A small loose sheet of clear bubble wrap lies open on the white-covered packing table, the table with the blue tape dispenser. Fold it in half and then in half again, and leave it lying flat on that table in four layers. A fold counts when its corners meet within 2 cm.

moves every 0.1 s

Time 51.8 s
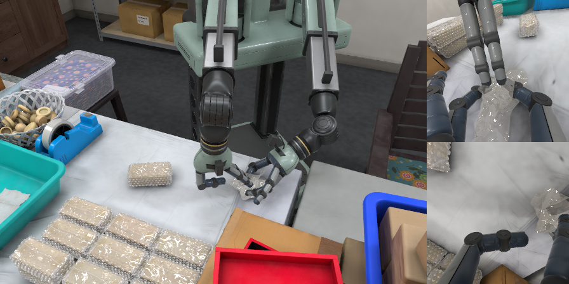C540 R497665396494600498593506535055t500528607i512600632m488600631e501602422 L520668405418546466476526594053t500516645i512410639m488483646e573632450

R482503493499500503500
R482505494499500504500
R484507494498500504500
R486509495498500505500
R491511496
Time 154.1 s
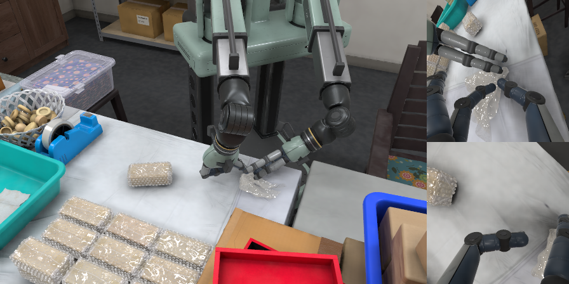C540 R497669412476595521589513544055t500528607i512599632m488602629e511608423 L529669418421561490537560571040t500507644i512410639m488490647e579625447

R501495500501500503500
R500488500
R499483500
R496482500
R492486499
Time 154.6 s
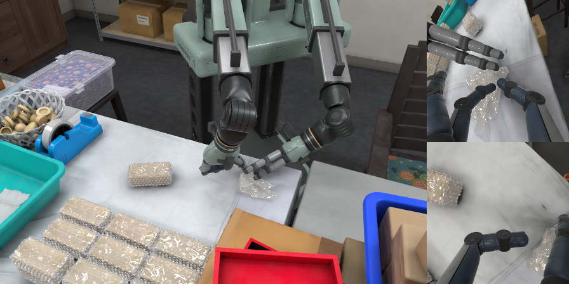C540 R497665412474594522589514544054t500528607i512599632m488600631e512605423 L529669418421560490537559571040t500507644i512410639m488490647e579625447

R489493498
R492501498
R497507499
R502510500
R504510500
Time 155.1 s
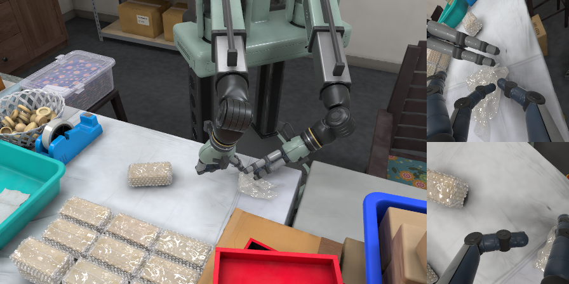C540 R494665411473594522589515544054t500528607i512599632m488599631e510605422 L529669417421560490537559571040t500507644i512410639m488490647e579625447

R504510500
R503511500
R502511500
R501511500
hold
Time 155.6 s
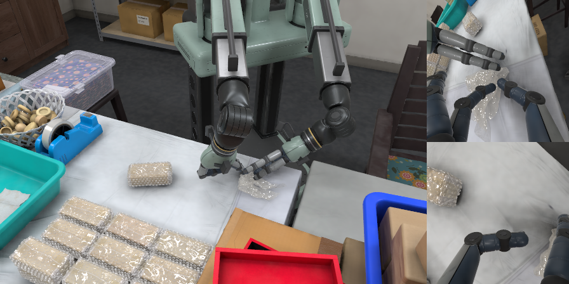C540 R495669411474594522589514544055t500528607i512599632m488602629e510608422 L529669418421561490537560571040t500507644i512410639m488490647e579625447

hold
R501506500
hold
hold
hold
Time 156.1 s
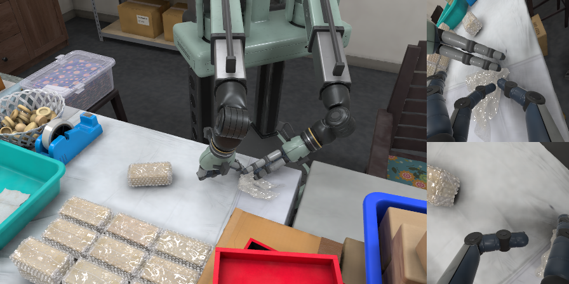C540 R495670411477594523589511544056t500528607i512599632m488603628e509609422 L529669418421561490537560571040t500507644i512410639m488490647e579625447

R501494500499500502500 L500501500
R500484500500500501500 L500500500
R500477500500501501500
R499474500499502501500 L500499500
R497477501494506500500 L501492500
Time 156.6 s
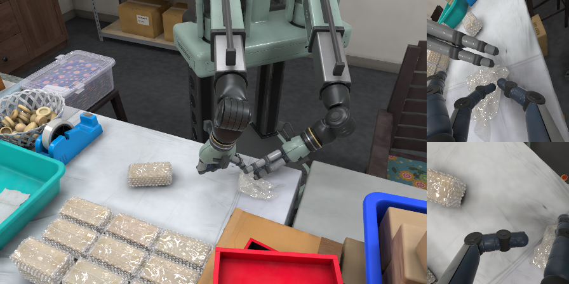C540 R495663411477595522589512543054t500528607i512599632m488599631e509604422 L529669418421561490537559571041t500508644i512410639m488490647e579625447

R494481503489511498500 L502485500
R492485504485515497500 L504480501501499500500
R492486505482517496500 L507479503501496501500
R491487505482518497500 L512482506503490503500
R492488505482517497500 L517485510506484504500
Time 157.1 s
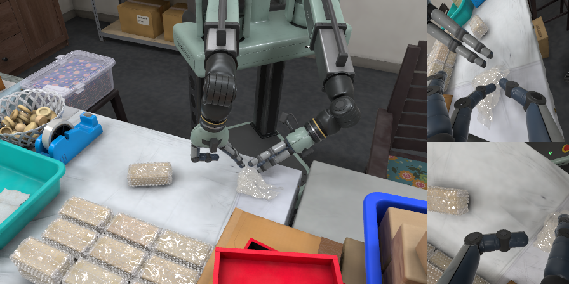C540 R492658412484599506597515521054t500528607i512599632m488599631e504597432 L531662418421560487532558575043t500511646i512410639m488490647e580620450

R494491503487512498500 L519489512507481505500
R497495502 L515493510506485504500
hold
L504498502501496501500
hold
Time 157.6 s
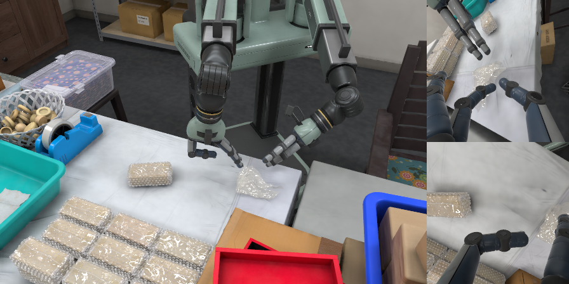C540 R491656413486599498598514511054t500528607i512599632m488599631e501595439 L536659421421558478517555582043t500511646i512410639m488490647e584618459

hold
hold
R494505493500505499500 L512500493503501504500
R487510486500509497500 L523500485505503507500
R484516482500512497500 L532501479507504510500
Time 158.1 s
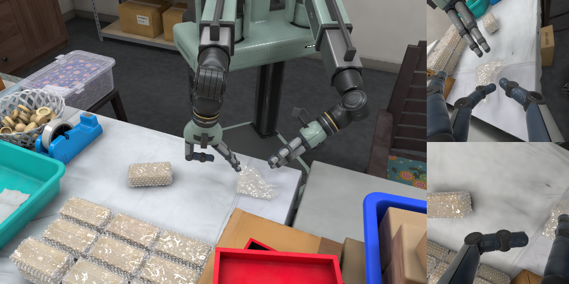C540 R489658410487599499599513506054t500528607i512599632m488599631e500596436 L540659419419555480515553584043t500511646i512410639m488490647e587620456

R486518483500511497500 L535501476508505511500
R492520489 L533503477508504512500
R497521494 L530505478507504510500
R501522497 L520510481505503507500
R503521498 L512514483
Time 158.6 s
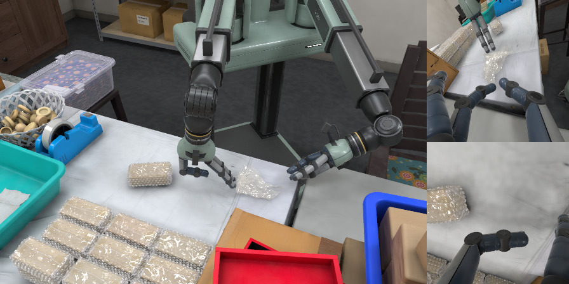C540 R486667406489599500599511498054t500528607i512599632m488599631e496602431 L551662410411545490513547587043t500511646i512410639m488490647e602627441

R503515499 L505518484
R502508500 L502519486
L501514490
L500508495
hold
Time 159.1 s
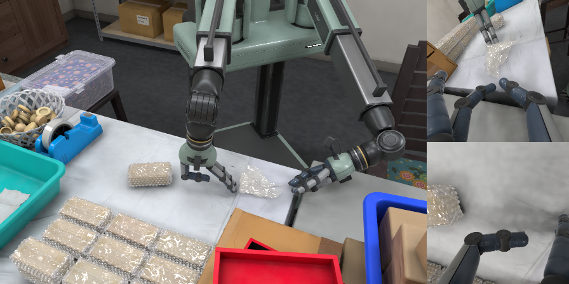C540 R487670406489599500599511498054t500528607i512599632m488599631e496606431 L551668406411544491514546588043t500511646i512410639m488490647e603633435

hold
hold
L493500501500499500500
L486500502
L480500502
L479500501
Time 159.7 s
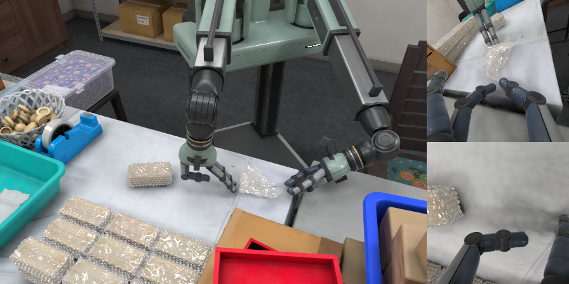C540 R487670406489599500599511498054t500528607i512599632m488599631e496606431 L548668406411544490513546588043t500511646i512410639m488490647e600633436

L478499501
L479499501
L479499501
L480500501
L483502500
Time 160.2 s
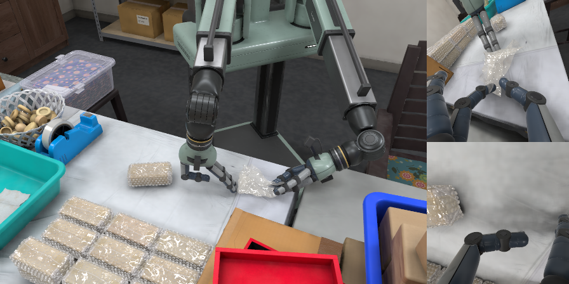C540 R487670406489599500599511498054t500528607i512599632m488599631e496606431 L539668406411544490513546588043t500511646i512410639m488490647e593633436

L487504500
L492504501
hold
L499501501
hold
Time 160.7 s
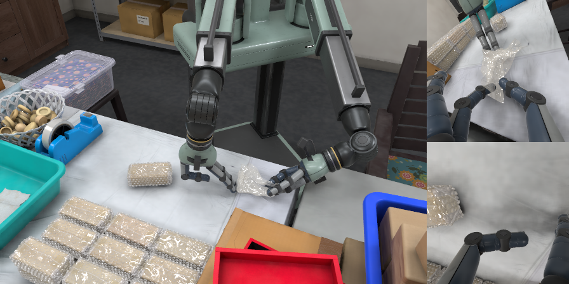C540 R487670406489599500599511498054t500528607i512599632m488599631e496606431 L536669406411544490513546588043t500510645i512410639m488489647e590634436

hold
R498487500
R497474500500501499500
R502466500
R511465500500500498500
R527471499500500497500
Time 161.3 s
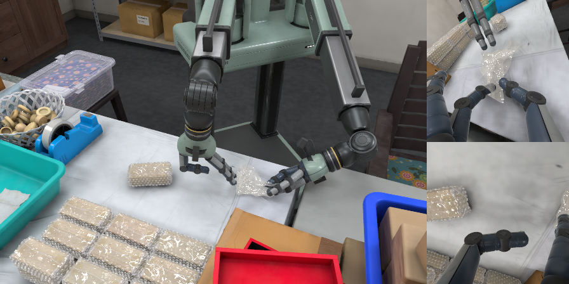C540 R487661406490600500599510497054t500528607i512599632m488599631e496599431 L536669406411544490513546588043t500510645i512410639m488489647e590634436

R540478499500500496500
R550486498500500496500
R555494498500500496500
R558498497
R556500497500500497500
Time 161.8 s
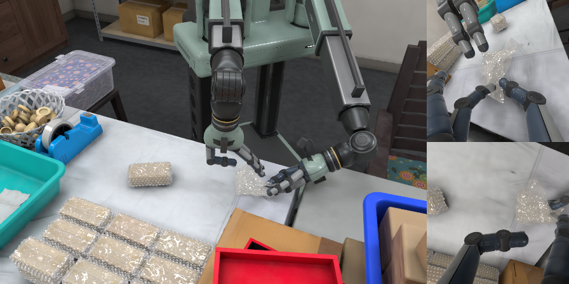C540 R506656405495600500600505497054t500528607i512599632m488599631e509594430 L536669406411544490513546588043t500510645i512410639m488489647e590634436

R541500498
hold
hold
hold
hold
hold
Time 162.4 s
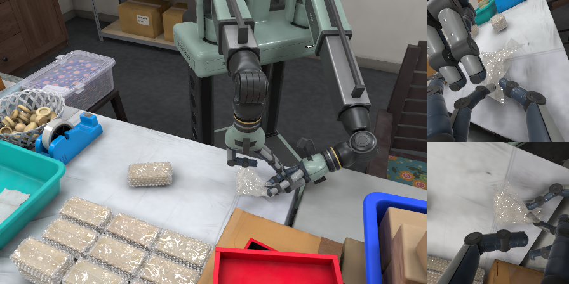C540 R516656405497600500600503497054t500528607i512599632m488599631e516594430 L536669406411544490513546588043t500510645i512410639m488489647e590634436

Ri500504496m500489508
Rm500483511
Rm500483510
Rm500487507
Rm500489504
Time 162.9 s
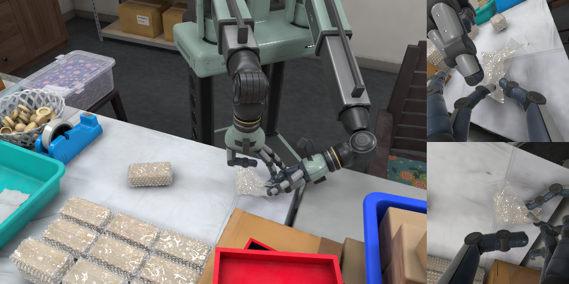C540 R516656405497600500600503497046t500528607i512603628m488580643e516594430 L536669406411544490513546588043t500510645i512410639m488489647e590634436

Rm500491503
Rt500500499m500493502
Rm500493502
Rt500500499m500493501
Rt500500499
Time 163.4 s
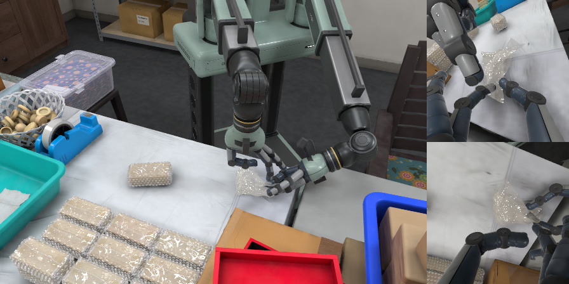C540 R516656405497600500600503497040t500528606i512603628m488568647e516594430 L536669406411544490513546588043t500510645i512410639m488489647e590634436

Rm500497500
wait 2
R484502502500500496500t500500499
R466504504500500493500
R452506506499500490500t500500499
R448507506499500489500t500500499
